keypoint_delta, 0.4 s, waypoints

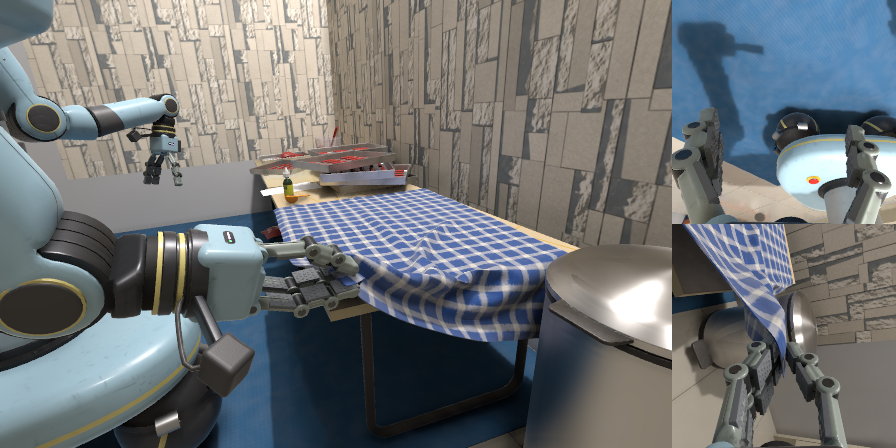R -2 157 307, 85 29 45, 36 -93 -8, 2. L -531 179 1000, -12 97 -21, 88 0 -48, 104. Camera 582, -2 32 95, 100 7 0

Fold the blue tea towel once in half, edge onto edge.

R516476528510487490502494497 L500500500
